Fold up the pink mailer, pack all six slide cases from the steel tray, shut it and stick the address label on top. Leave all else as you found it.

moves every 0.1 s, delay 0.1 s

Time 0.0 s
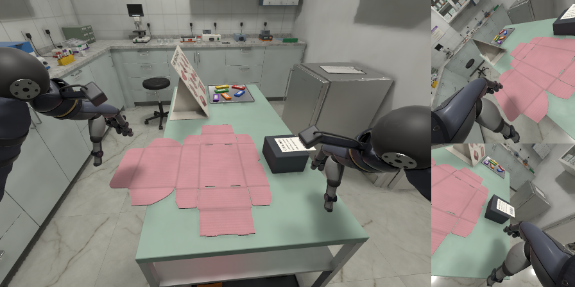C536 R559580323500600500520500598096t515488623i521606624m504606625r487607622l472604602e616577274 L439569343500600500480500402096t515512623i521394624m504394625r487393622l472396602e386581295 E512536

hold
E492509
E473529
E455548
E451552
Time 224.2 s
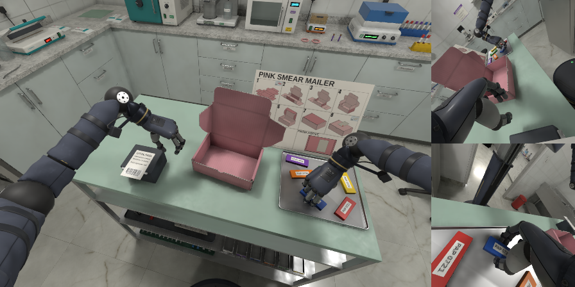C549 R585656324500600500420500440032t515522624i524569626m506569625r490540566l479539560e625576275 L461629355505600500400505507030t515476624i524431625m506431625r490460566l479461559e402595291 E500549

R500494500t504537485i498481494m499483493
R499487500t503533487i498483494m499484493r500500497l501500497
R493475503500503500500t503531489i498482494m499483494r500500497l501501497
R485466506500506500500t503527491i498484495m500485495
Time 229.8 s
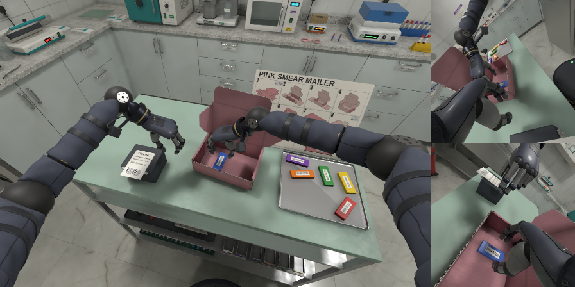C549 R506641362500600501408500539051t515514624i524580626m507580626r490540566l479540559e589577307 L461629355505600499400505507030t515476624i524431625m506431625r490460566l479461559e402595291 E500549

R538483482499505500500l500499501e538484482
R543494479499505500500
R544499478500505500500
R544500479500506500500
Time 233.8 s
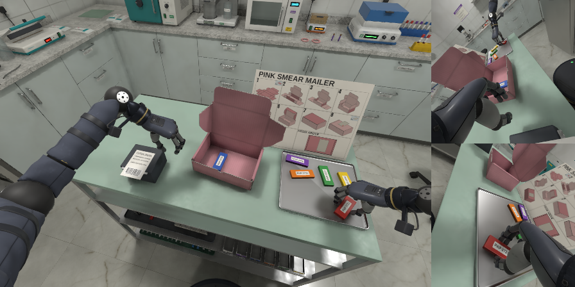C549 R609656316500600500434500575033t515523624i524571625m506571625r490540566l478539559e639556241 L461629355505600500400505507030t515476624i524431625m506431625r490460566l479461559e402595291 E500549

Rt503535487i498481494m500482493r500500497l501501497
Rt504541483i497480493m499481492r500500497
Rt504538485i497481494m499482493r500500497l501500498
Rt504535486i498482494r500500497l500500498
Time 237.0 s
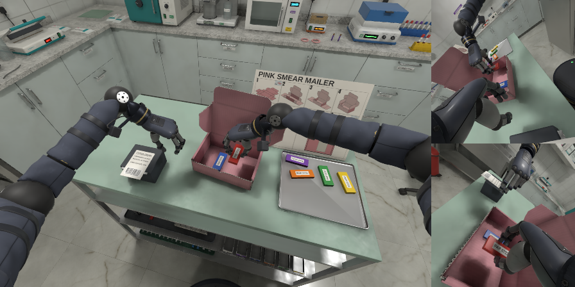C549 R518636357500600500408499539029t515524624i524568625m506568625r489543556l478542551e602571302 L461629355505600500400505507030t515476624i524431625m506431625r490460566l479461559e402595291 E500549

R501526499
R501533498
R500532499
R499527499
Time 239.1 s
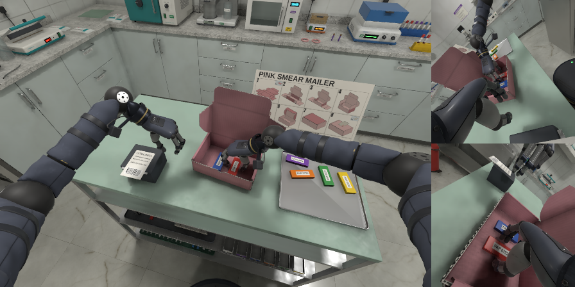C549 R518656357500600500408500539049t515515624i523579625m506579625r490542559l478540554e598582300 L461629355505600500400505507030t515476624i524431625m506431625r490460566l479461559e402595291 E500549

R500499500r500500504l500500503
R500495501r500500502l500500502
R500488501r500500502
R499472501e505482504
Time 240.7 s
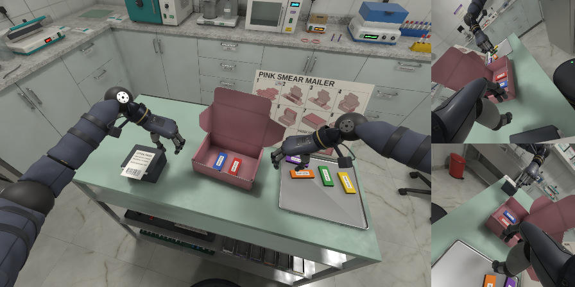C549 R562634342500600501403500523050t515514624i523579625m506579625r490541566l479539560e627567276 L461629355505600500400505507030t515476624i524431625m506431625r490460566l479461559e402595291 E500549

R550503505499495500500
R549504505499495499500e503497495
R548505503500495499500e502497498
R549507499500495499500e502500496
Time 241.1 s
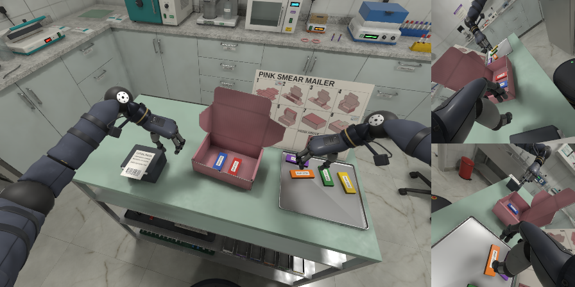C549 R584636343500600500401500515050t515514624i523579625m506579625r490541566l479539560e630567271 L461629355505600500400505507030t515476624i524431625m506431625r490460566l479461559e402595291 E500549

R549511496500495500500e501502497
R548513497500495500500
R546515498500495499500
R546515496500495499500
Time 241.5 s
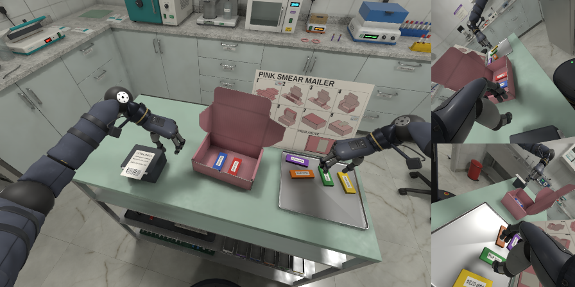C549 R605641342499600500400499508050t515514624i523579625m506579625r490541566l479539560e630567270 L461629355505600500400505507030t515476624i524431625m506431625r490460566l479461559e402595291 E500549

R544514494500495499500
R528508496
hold
R500500500
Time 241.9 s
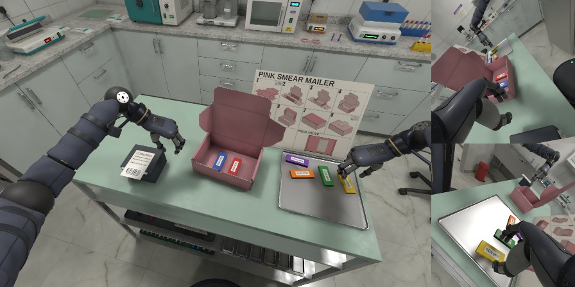C549 R620645340500600501400500502050t515514624i523579625m506579625r490541566l479539560e628571272 L461629355505600500400505507030t515476624i524431625m506431625r490460566l479461559e402595291 E500549

hold
hold
hold
R500513500t500501500i500499500m500499500
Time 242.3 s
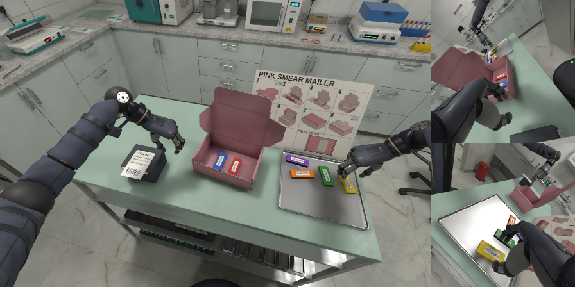C549 R620645341500600500400500502050t515514624i523579625m506579625r490541566l479539560e628571272 L461629355505600499400505507030t515476624i524431625m506431625r490460566l479461559e402595291 E500549

R499525499500501500500
R499526500
R500518501
R500509500
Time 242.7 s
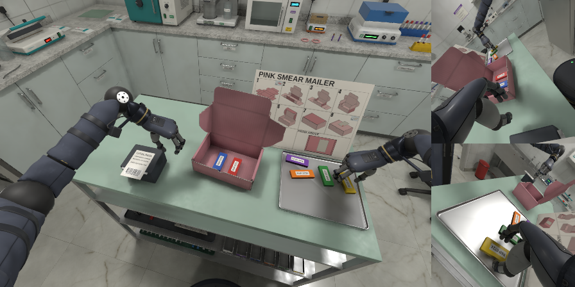C549 R620653340500600500400500503049t515515624i523578625m506579625r490541566l479539560e626575274 L461629355505600500400505507030t515476624i524431625m506431625r490460566l479461559e402595291 E500549

hold
hold
hold
Rt500504500i500496500m500496500
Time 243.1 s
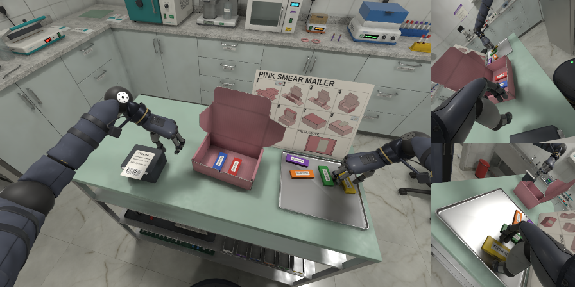C549 R620656340500600500400500503049t515515624i523578625m506579625r490541566l479539560e625576275 L461629355505600500400505507030t515476624i524431625m506431625r490460566l479461559e402595291 E500549

R501500500t500511500i500489500m500489500
R501501500t500510499i500495500m500495499r500500499l500500499
Rt500501500i500498500m500498500r500499500l500499500
Rt500501500i500498500m500498500
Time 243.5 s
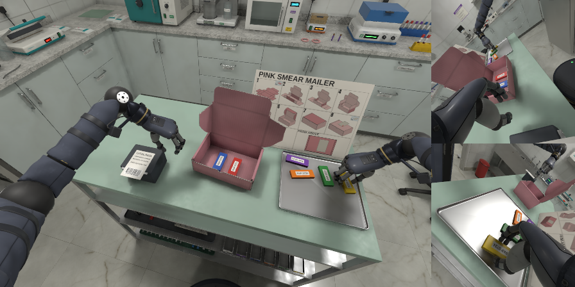C549 R620656340500600500400500503033t515523624i523571625m506571625r490541566l479539559e625576275 L461629355505600499400505507030t515476624i524431625m506431625r490460566l479461559e402595291 E500549

Rt501517496i499489498m499490498r500500498l500500499
Rt503533488i498482495m499483494r500500497l501500497
Rt504539483i498479493m499481492r500500497
Rt504535485i498481493m500482492r500500497l501501497
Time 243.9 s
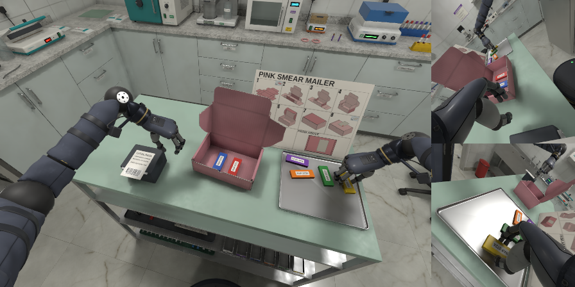C549 R620656340500600500400500503029t515525624i523569625m506569625r490540564l479539558e625576275 L461629355505600499400505507030t515476624i524431625m506431625r490460566l479461559e402595291 E500549

Rt503534487i498480494r500500497
R500499500t503529489i498483495m499484494r500500497l501501498
R499493500t502525492i498486496m499487495r500501497l500500498
R497485500t502519495i499490498m499490497l500500498e506489497
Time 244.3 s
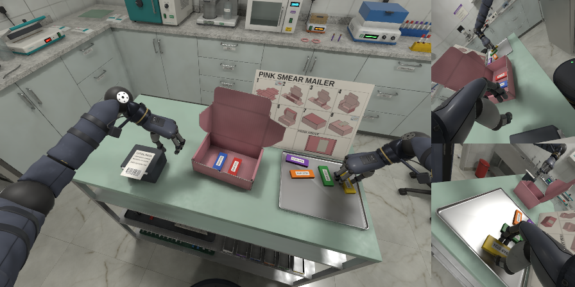C549 R620656340500600500400500503028t515525624i524568625m506569625r490540560l479540554e625576275 L461629355505600499400505507030t515476624i524431625m506431625r490460566l479461559e402595291 E500549

R488474501500501500500t501513497i499492498m500493498r500501497l500500498
R478467501500502500500t501510498i500494499m500494499l500501498
R465472502500503501500t501509498m500495499r500501498
R456480503500504501500t501513497m499494498l500501499
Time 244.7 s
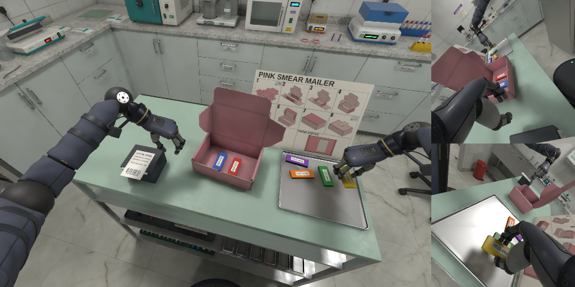C549 R613645341501600501400501505030t515524624i524568625m507569625r490541557l479540552e628570271 L461629355505600499400505507030t515476624i524431625m506431625r490460566l479461559e402595291 E500549

R450484504500504500500t501515496i499493498m499493497r500501499l500501499
R449485504500504500500t501517496i499492498m500492497r500502499e502492499
R447488504500504501500t501518495i499491497m500491497
R447490504500505501500t502521494i499490497m500490497
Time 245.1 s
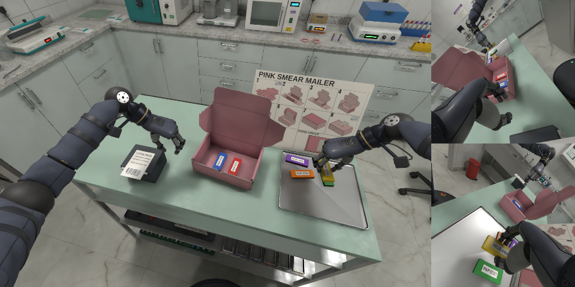C549 R592637342501600500401501511029t515524624i524568625m507568625r490543556l478541551e630567269 L461629355505600499400505507030t515476624i524431625m506431625r490460566l479461559e402595291 E500549

R448493503500505500500
R449495503500505500500t502523493i498489497m499489496
R448496504500504501500e490500518
R448497506500504501500
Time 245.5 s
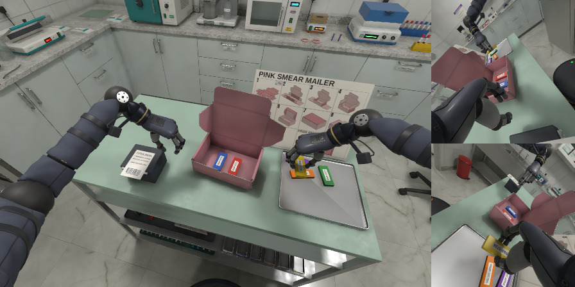C549 R569635344501600500402501519029t515525624i524568625m506568625r490543556l478542551e628567274 L461629355505600500400505507030t515476624i524431625m506431625r490460566l479461559e402595291 E500549

R447497507500505500500
R446498507500505500500
R448498510501504500500t502521494m500490496
R450499514501505500500e475501529
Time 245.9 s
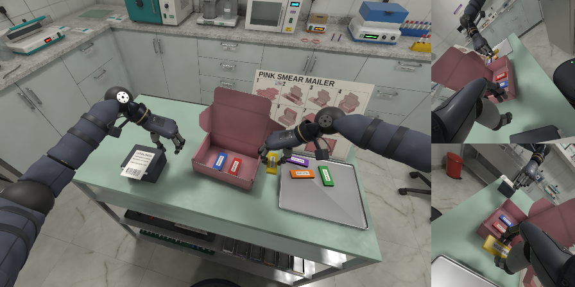C549 R546634347500600500403501525029t515525624i523568625m506568625r490543556l478542551e621568284 L461629355505600500400505507030t515476624i524431625m506431625r490460566l479461559e402595291 E500549

R452499517500505501500e471501530
R454500519500505501500t502520495i499490498m500491497e469502528
R454501520501505500500
R454502520501505500500
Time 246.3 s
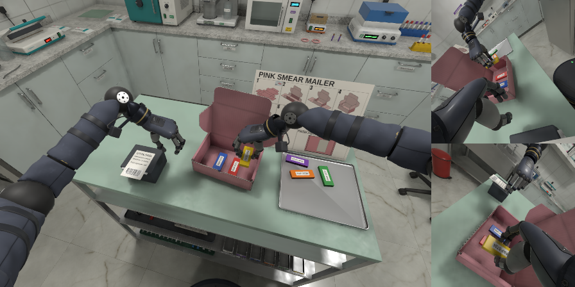C549 R527634354500600500405500531029t515524624i523568625m507568625r490543556l478542551e608570297 L461629355505600500400505507030t515476624i524431625m506431625r490460566l479461559e402595291 E500549

R453503520500505500500t501519495
R456503519500504500500t501517495i499491497m499492497
R472502511501502500500t501516496i499492498
R491501503501501500500m499493498
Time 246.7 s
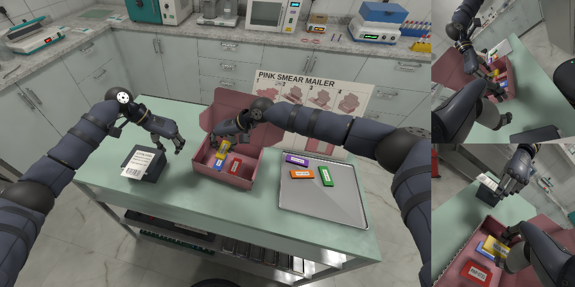C549 R505635363500600499407500538029t515524624i523568625m506568625r490543556l478542551e591572307 L461629355505600499400505507030t515476624i524431625m506431625r490460566l479461559e402595291 E500549

Rt502519495i499491498m500492497
Rt502520495m500491497
R501499500
Rt501519495
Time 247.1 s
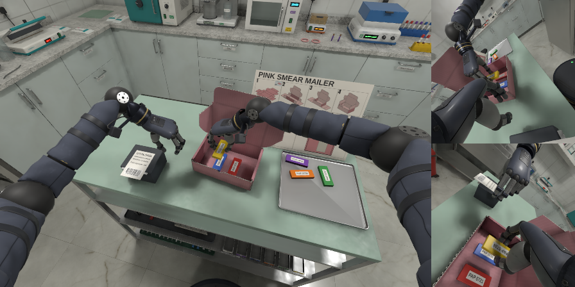C549 R505636363500600500408500539029t515524624i523568625m506568625r490543556l478542551e589572308 L461629355505600500400505507030t515476624i524431625m506431625r490460566l479461559e402595291 E500549

hold
R499499501t501518495m500492497
hold
hold
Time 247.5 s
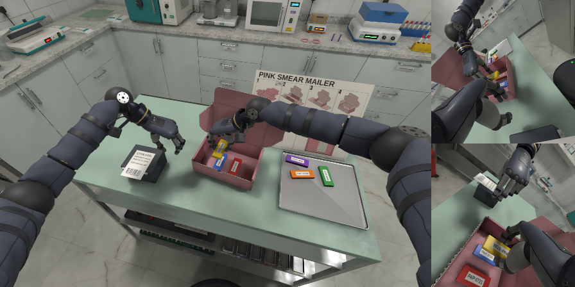C549 R504635364500600500408500538029t515524624i523568625m507568625r490543556l478542551e589572308 L461629355505600499400505507030t515476624i524431625m506431625r490460566l479461559e402595291 E500549

hold
hold
R500516500e498503500
R500531501e493512500
R499534501
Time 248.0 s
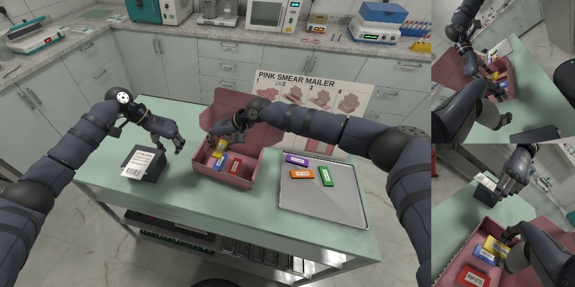C549 R504638364500600500408500538029t515524624i523568625m507568625r490543556l478542551e588572309 L461629355505600500400505507030t515476624i524431625m506431625r490460566l479461559e402595291 E500549

R499530501
R499523501
R499515501
R499507500
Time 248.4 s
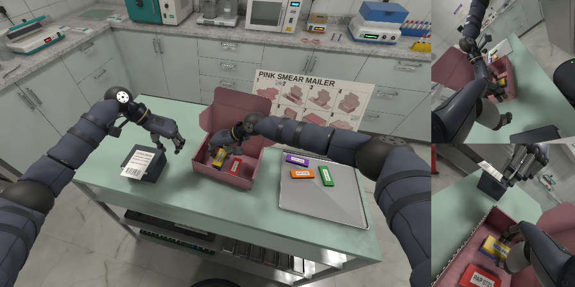C549 R504650364500600500408500538029t515524624i523568625m507568625r490543556l478542551e585579308 L461629355505600499400505507030t515476624i524431625m506431625r490460566l479461559e402595291 E500549

hold
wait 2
R501500500
Rt501513497i499493498m499494498
Rt500504499i500498499m500498499
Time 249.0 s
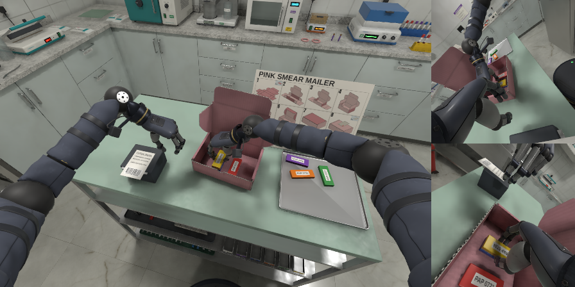C549 R504653364500600500408500538029t515524624i523568625m507568625r490543556l478542551e584581308 L461629355505600499400505507030t515476624i524431625m506431625r490460566l479461559e402595291 E500549

Rt500499500i500501500m500501500
Rt500498500i500502500m500502500
Rt500497500i500503500m500503500
Rt500496500i500504500m500504500
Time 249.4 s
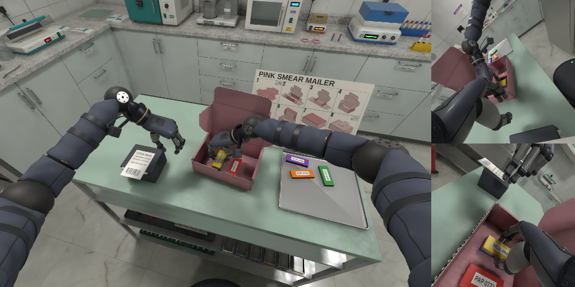C549 R504653364500600500408500538033t515522624i524570625m507570625r490543556l478542551e584581307 L461629355505600499400505507030t515476624i524431625m506431625r490460566l479461559e402595291 E500549

Rt500493500i500509500m500508500r500498504l500499504
Rt500494500i500507500m500507500l500499503
Rr500498506l501498505
Rl500500503
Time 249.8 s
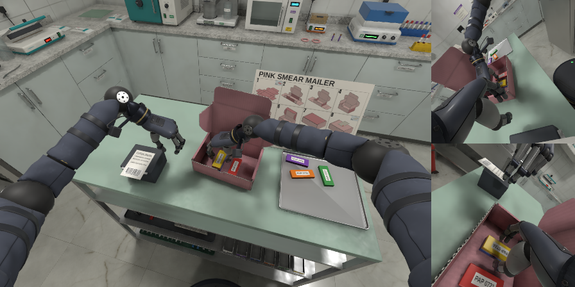C549 R504653364500600500408500538047t515516624i524578625m507578625r490542559l478541553e584581308 L461629355505600500400505507030t515476624i524431625m506431625r490460566l479461559e402595291 E500549

R499499500r500500504l500500503
R499495500r500500502l500500502
R500489499r500500502
R502474498500501500500r500500502l501500501
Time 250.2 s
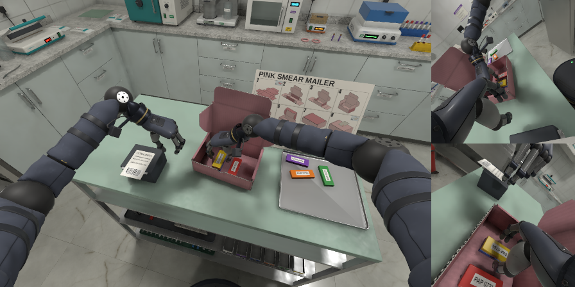C549 R504651364500600500408500538050t515514624i524579625m507579625r490541564l478540558e584580308 L461629355505600499400505507030t515476624i524431625m506431625r490460566l479461559e402595291 E500549

R505460496500502500500l501500501e516476501
R514463491500507500500r500499501
R524476486500512500500l500499501
R531487484500516500500
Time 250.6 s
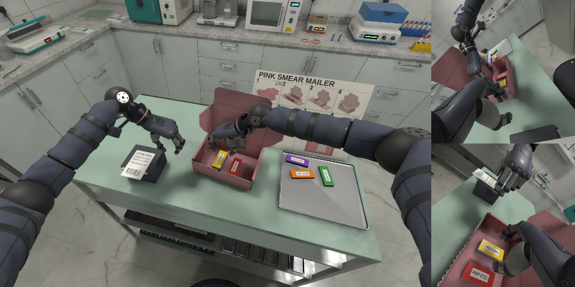C549 R507639362500600500410500543050t515514624i524579625m507579625r490541566l479540559e591572307 L461629355505600499400505507030t515476624i524431625m506431625r490460566l479461559e402595291 E500549

R534492484500517500500
R534496483499517500500
R533498483499518500500
R534501485499518500500
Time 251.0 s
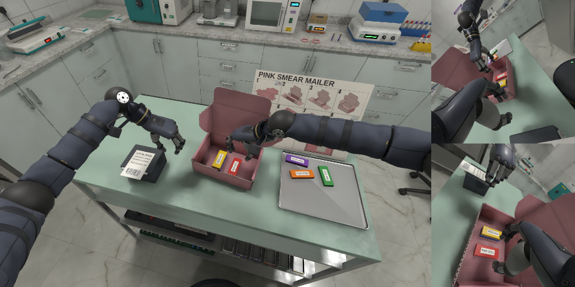C549 R523634354500600500425500567050t515514624i524579625m507579625r490540566l479539559e606568299 L461629355505600499400505507030t515476624i524431625m506431625r490460566l479461559e402595291 E500549

R536502486500517500500e526497476
R536503485500517500500e524498475
R535504485499518500500
R536505487499518500500
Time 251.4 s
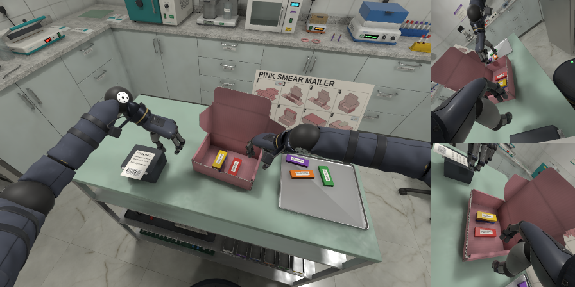C549 R536635349500600501443500582050t515514624i524579625m507579625r490540566l479539559e618568288 L461629355505600499400505507030t515476624i524431625m506431625r490460566l479461559e402595291 E500549

R538506489500517499500
R540508493500517499500
R541511498500517500500
R543514504500517500500
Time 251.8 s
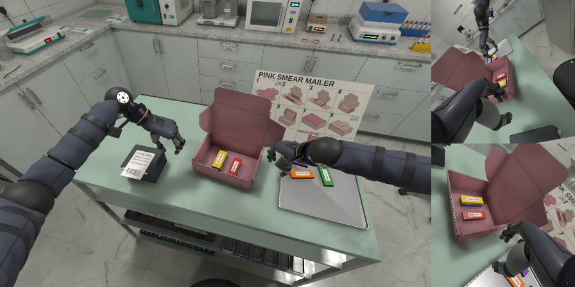C549 R555638344500600500470500595050t515514624i524579625m507579625r490540566l479539559e626569277 L461629355505600499400505507030t515476624i524431625m506431625r490460566l479461559e402595291 E500549

R544515510500517500500
R544516513500517500500e505499491
R541516513500515500500e503499495
R526510508500509499500
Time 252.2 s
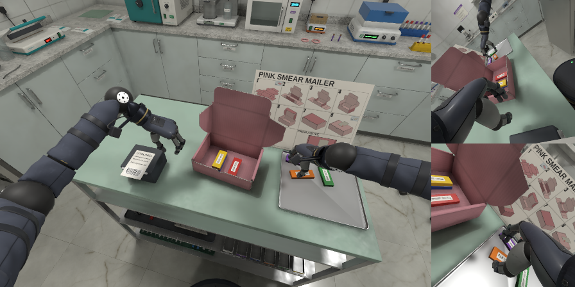C549 R574645349500600500495500600050t515514624i524579625m507579625r490540566l479539559e629569270 L461629355505600500400505507030t515476624i524431625m506431625r490460566l479461559e402595291 E500549

R509504502
R501500500
R499499500500500500500
hold
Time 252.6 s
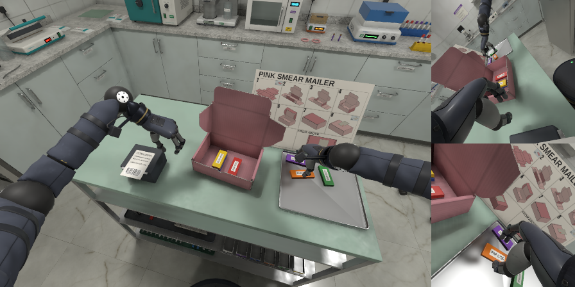C549 R579647350500600500500500600050t515514624i524579625m507579625r490540566l479539559e630569270 L461629355505600500400505507030t515476624i524431625m506431625r490460566l479461559e402595291 E500549

R500502500t500501500m500499500
R500512500500499500500i500499500
R500522500500498500500
R499522500
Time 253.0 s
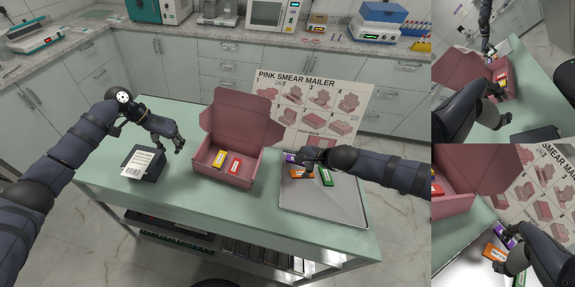C549 R579650350500600500499500600049t515515624i524579625m507579625r490540566l479539559e629570270 L461629355505600500400505507030t515476624i524431625m506431625r490460566l479461559e402595291 E500549

R499517501
R500509501
hold
R500500499
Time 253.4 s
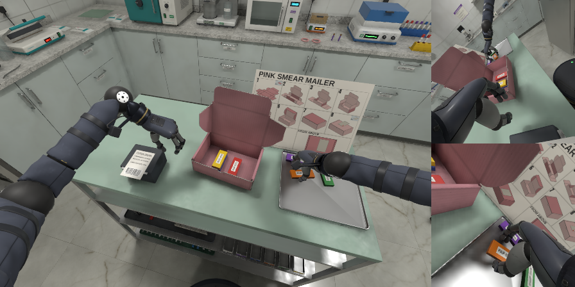C549 R579656350500600500498500600048t515515624i524578625m507578625r490540566l479539559e628573271 L461629355505600500400505507030t515476624i524431625m506431625r490460566l479461559e402595291 E500549

hold
hold
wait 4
Rt500508500i500492500m500492500
R500500499t500504500i500498500m500498500
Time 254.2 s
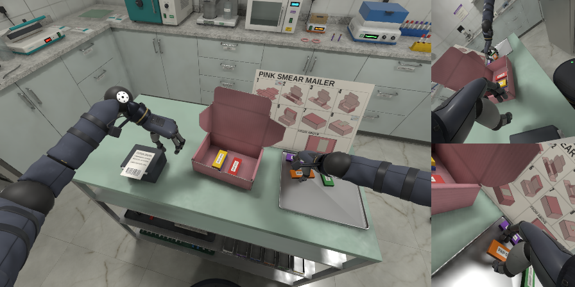C549 R579656350500600500498500600048t515515624i524578625m507578625r490540566l479539559e628573271 L461629355505600500400505507030t515476624i524431625m506431625r490460566l479461559e402595291 E500549

Rt501518497i499492499m499492498r500501498l500501499
Rt503532490i499485496m499485495r500500497l501500497
Rt500502500i500496500m500496500r500500501l500500501
Rt500505500i500496500m500497500r500500501l500500501
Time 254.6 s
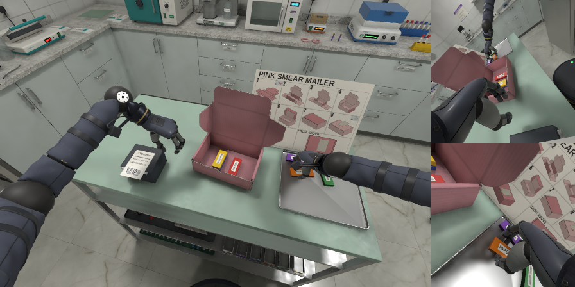C549 R579656350500600500498500600029t516527623i524572625m506571624r490540564l479539558e628573271 L461629355505600500400505507030t515476624i524431625m506431625r490460566l479461559e402595291 E500549

Rt502522493i499488497m500490496r499501499l500501499
Rt504538483i498481494m499483493r500500497
Rm499483493r500500497l501500497
Rt504538483i498479494m499481493r500500497l501501498
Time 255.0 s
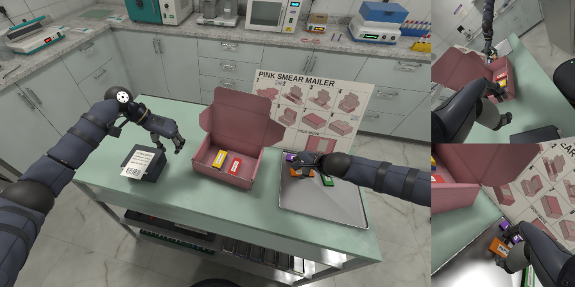C549 R579656350500600500498500600028t515528623i524571625m506570624r490540563l479540557e628573271 L461629355505600500400505507030t515476624i524431625m506431625r490460566l479461559e402595291 E500549

R499496500t504536484i498479494r500500497l501501498
R500490499t504534486i498481495m500483494r500500497l500500498
R495480497500498500500t503529489i498484496m500485495l500500498
R487468493500495500500t502523492i498487497m500488496r500501497l500500498
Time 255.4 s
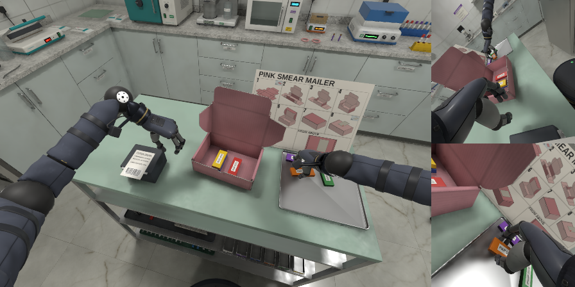C549 R579654350500600500498500600028t515527624i524570625m506570624r490540560l479541554e628572270 L461629355505600499400505507030t515476624i524431625m506431625r490460566l479461559e402595291 E500549

R476465488500490500500t502519494i498489497m500490497l500501498
R467472483500485500500t502516496i499491498m500492498l500501498
R462480483500483500500t501514496r499501499e498493506
R462484489499482500500t501517495e496494511
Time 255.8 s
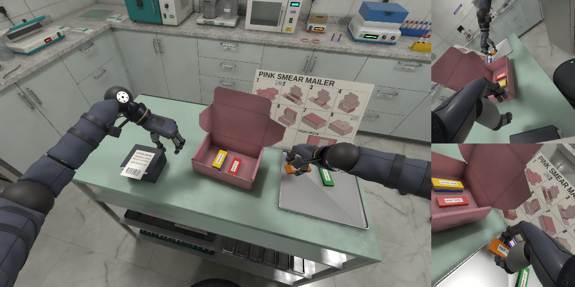C549 R567640344500600500481500598029t516526624i523570625m507570625r490541557l478541552e630568269 L461629355505600500400505507030t515476624i524431625m506431625r490460566l479461559e402595291 E500549

R464486496499482500500t502520494i499490498m499491497r500501499e493495516
R466490501500482500500t502524492i499487497m499488496r500501499
R467492505500482501500t503525492
R468495508500482501500
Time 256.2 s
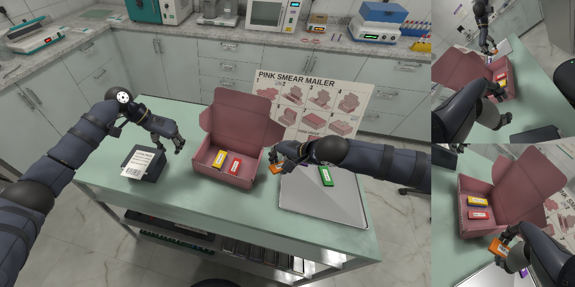C549 R553635342501600500458500591029t515527624i524570625m506570625r490542556l478542551e627566275 L461629355505600499400505507030t515476624i524431625m506431625r490460566l479461559e402595291 E500549

R469496511500482500500
R469498512500482500500
R470498512500482500500t502523492
R470499511500482500500
